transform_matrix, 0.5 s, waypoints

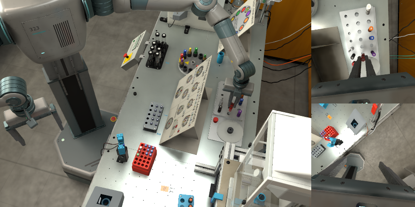R 493 -170 1304, 0 0 -100, 0 -100 0, 128. L 557 679 1011, 1 0 -100, 67 74 1, 15. Base. Camera 1128 -26 2254, -50 24 -83, 44 90 0
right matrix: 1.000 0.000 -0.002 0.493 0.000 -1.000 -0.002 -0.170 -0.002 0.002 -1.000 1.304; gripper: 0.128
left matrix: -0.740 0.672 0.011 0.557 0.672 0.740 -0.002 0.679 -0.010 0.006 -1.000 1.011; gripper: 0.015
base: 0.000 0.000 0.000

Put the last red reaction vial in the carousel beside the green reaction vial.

right matrix: 1.000 0.000 -0.001 0.493 0.000 -1.000 -0.002 -0.170 -0.001 0.002 -1.000 1.304
left matrix: -0.820 0.573 0.004 0.475 0.573 0.820 -0.005 0.706 -0.006 -0.002 -1.000 1.100; gripper: 0.000
